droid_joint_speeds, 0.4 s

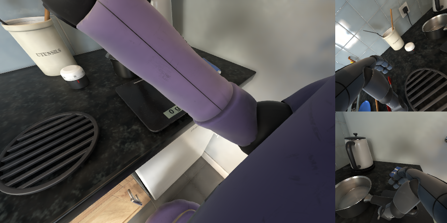R joints 25 -2 -30 107 -47 -114 114, 498 -203 118, 62 -8 -78, -13 -99 0, 57, tips 17 4 105, 26 77 106, 7 77 106. L joints 100 34 -101 122 -126 82 -87, 456 105 183, 0 0 -100, -100 0 0, 83, tips 17 11 104, 26 -92 107, 7 -92 107. Torso joints 431. Head -40 48. Camera 205 -50 248, 51 -43 -74, -64 -77 0

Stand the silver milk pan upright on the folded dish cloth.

[0.06, 0.03, -0.01, -0.48, 0.18, 0.30, 0.34, 0.30, 0.000, 0.000, 0.000, 0.000, 0.000, 0.000, 0.000, 0.000, 0.000, 0.00, 0.00, 0.00, 0.00, 0.00, 0.00, 0.00, 0.00, 0.000, 0.000, 0.000, 0.000, 0.000, 0.000, 0.000, 0.000, 0.000, 0.001, 0.00, 0.00]
